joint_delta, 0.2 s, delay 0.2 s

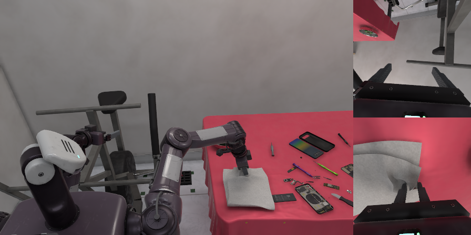R joints 101 5 116 61 53 20 -71, 582 -566 27, 13 -27 -95, 99 -3 15, 28. L joints 27 -9 -19 125 6 -85 -4, 575 40 302, 87 -32 -37, 34 94 0, 110. Torso joints 524. Camera -370 -326 940, 85 5 -53, 1 -100 -9

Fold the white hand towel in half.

R525490484514520511498500 L500500500501500500500500
